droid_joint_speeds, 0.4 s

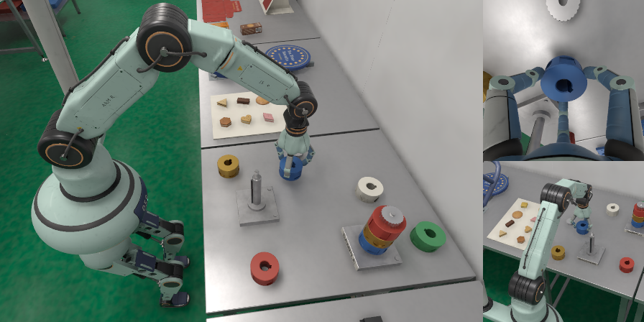R joints 0 39 83 0 51 57, 566 0 68, 0 0 -100, 54 -84 0, 67, tips 0 -41 146, 37 21 146, -36 20 146. Torso joints 280. Base. Camera 365 -561 760, 5 65 -76, 99 -12 -4

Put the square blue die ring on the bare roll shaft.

[0.06, -0.47, 0.13, 0.01, 0.33, 1.75, 0.63, 0.000, -0.015, 0.005, 0.019, 0.012, 0.010, -0.020, 0.013, 0.013, 0.000, 0.000, 0.000, 0.000]
